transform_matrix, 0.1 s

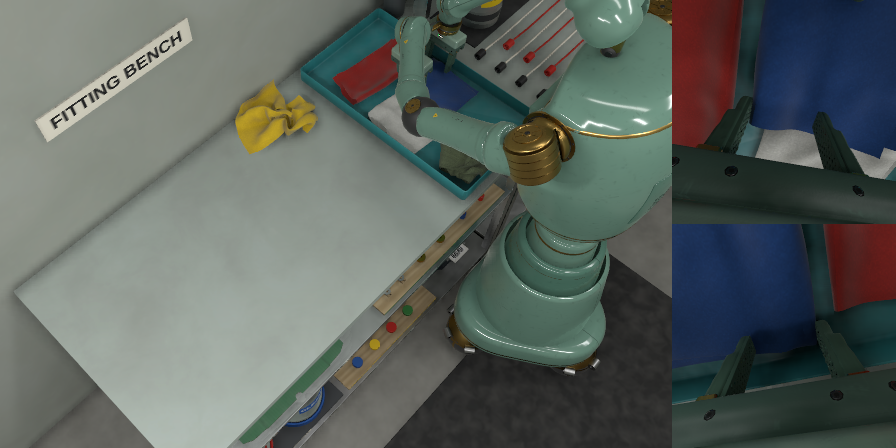R 591 -123 792, 0 12 -99, 100 -3 0, 63. L 593 -5 800, -1 -11 -99, -100 3 1, 63. Base. Camera -157 1112 2330, 33 -36 -87, -73 -69 1
right matrix: 0.027 1.000 -0.001 0.591 0.992 -0.027 0.120 -0.123 0.120 -0.004 -0.993 0.792; gripper: 0.063
left matrix: -0.030 -0.999 -0.013 0.593 -0.993 0.031 -0.111 -0.005 0.112 0.010 -0.994 0.800; gripper: 0.063
base: 0.000 0.000 0.000

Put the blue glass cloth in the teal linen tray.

right matrix: 0.020 1.000 0.022 0.596 0.992 -0.023 0.126 -0.123 0.127 0.019 -0.992 0.793; gripper: 0.068
left matrix: -0.023 -1.000 0.004 0.599 -0.994 0.023 -0.108 -0.005 0.107 -0.007 -0.994 0.800; gripper: 0.068
